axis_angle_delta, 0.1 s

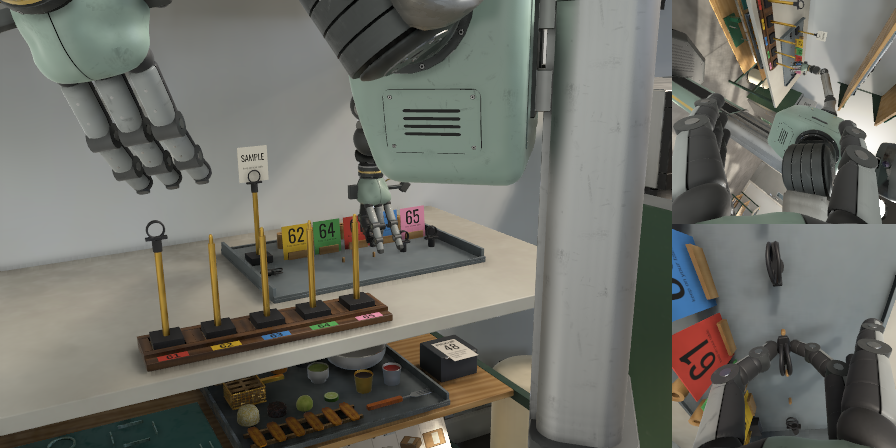R 345 -684 56, 0 0 -100, -68 73 1, 11, tips 0 -15 145, 23 90 140, 0 13 147, -23 83 143. L 206 365 495, 11 -87 -47, 24 -44 87, 126, tips 0 76 145, 23 -74 147, 0 -74 147, -23 -74 147. Base. Camera -89 827 527, 32 -91 -27, -95 -32 -3

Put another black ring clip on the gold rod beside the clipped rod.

right position: 0.7 1.3 0.7; gripper: 0.0; thumb: 0.0 0.5 -0.2; index: 0.0 0.1 -0.1; middle: 0.0 -0.9 -0.4; ring: 0.0 0.0 0.0
left position: 0.0 0.0 0.0; index: 0.0 0.0 0.0; middle: 0.0 0.0 0.0; ring: 0.0 0.0 0.0
base: 0.0 0.0 0.0
